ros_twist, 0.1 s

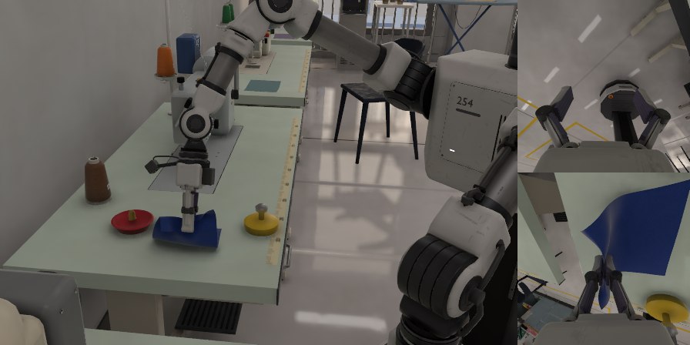R 618 -377 66, 28 25 -93, -69 -61 -38, 3. L 680 247 97, 0 0 -100, 0 -100 0, 96. Camera 1109 481 635, -57 -71 -41, -79 62 1

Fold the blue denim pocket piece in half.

right_twist: {linear: {x: -0.006, y: -0.007, z: -0.007}, angular: {x: 0.08, y: -0.18, z: 0.00}}
right_gripper: {position: 0.000}
left_twist: {linear: {x: 0.000, y: 0.000, z: 0.000}, angular: {x: 0.00, y: 0.00, z: 0.00}}
left_gripper: {position: 0.096}
